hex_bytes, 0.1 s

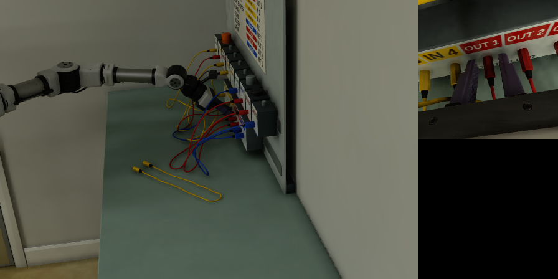R 19 797 1877, 76 64 10, 13 0 -99, 28. Base. Camera 871, -3 43 90, 100 6 0

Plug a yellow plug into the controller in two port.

80480A7E5800800800BDC800800800
